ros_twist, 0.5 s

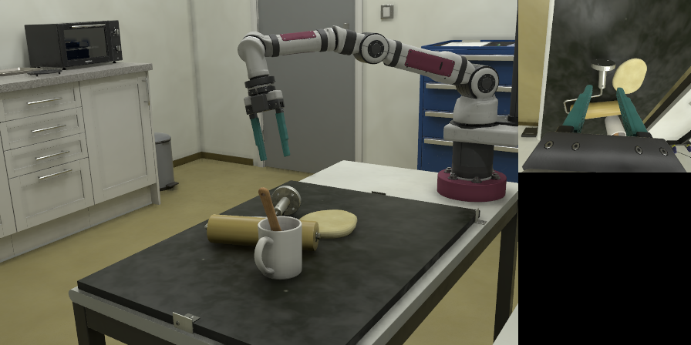R 444 -312 153, 7 25 -97, -30 93 22, 46. Camera 1503 445 479, -77 -58 -27, -59 80 -4

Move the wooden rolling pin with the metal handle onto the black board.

finished: true
